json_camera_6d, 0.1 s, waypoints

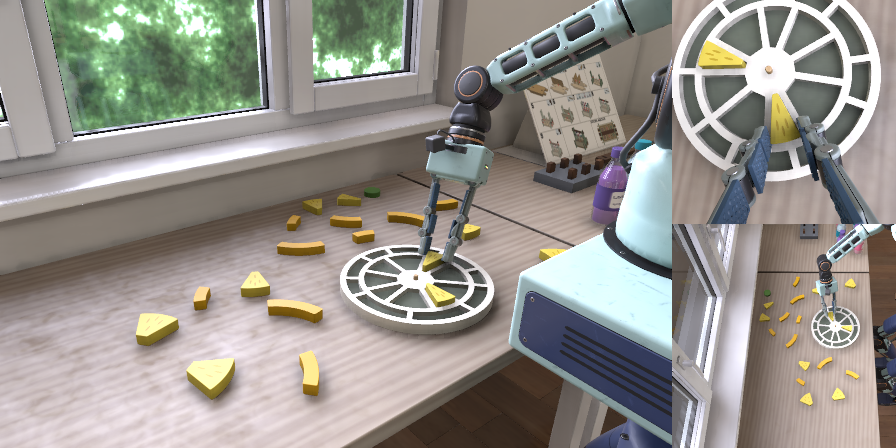R 180 39 915, -24 97 7, -82 -24 51, 32. Base. Camera 466, 0 -91 -42
{"arm": {"position": [0.180, 0.039, 0.915], "rotation": [-0.514, -0.068, -0.855, -0.824, -0.240, 0.514], "gripper": 0.032}, "base": [0.000, 0.000, 0.000]}

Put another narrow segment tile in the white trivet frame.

{"arm": {"position": [0.180, 0.039, 0.916], "rotation": [-0.508, -0.065, -0.859, -0.828, -0.237, 0.508], "gripper": 0.028}, "base": [0.000, 0.000, 0.000]}
